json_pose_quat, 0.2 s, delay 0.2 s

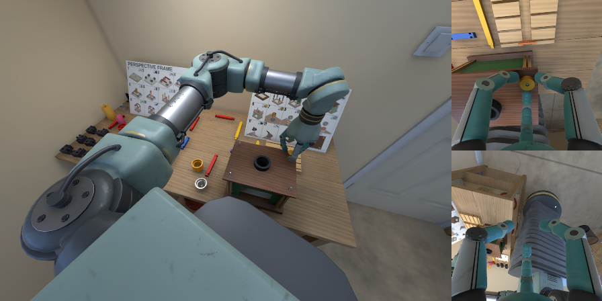R 336 -428 322, 0 29 -96, -100 0 0, 49, tips 0 -33 147, 28 16 147, -28 16 146. L 500 45 181, 0 0 -100, 70 -72 0, 32, tips 0 24 146, 21 -12 147, -21 -12 146. Base. Head 35 50. Camera 88 42 599, 52 37 -77, 57 -82 0
{"right": {"position": [0.336, -0.428, 0.322], "rotation": [0.104, -0.699, 0.700, 0.104], "gripper": 0.049, "thumb": [0.000, -0.033, 0.147], "index": [0.028, 0.016, 0.147], "middle": [-0.028, 0.016, 0.146]}, "left": {"position": [0.500, 0.045, 0.181], "rotation": [0.000, 0.927, 0.375, -0.001], "gripper": 0.032, "thumb": [0.000, 0.024, 0.146], "index": [0.021, -0.012, 0.147], "middle": [-0.021, -0.012, 0.146]}, "base": [0.000, 0.000, 0.000], "head": [0.611, 0.874]}

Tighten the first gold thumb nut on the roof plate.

{"right": {"thumb": [0.000, -0.032, 0.147]}, "left": {"rotation": [0.000, 0.605, 0.796, 0.000], "middle": [-0.020, -0.012, 0.146]}}
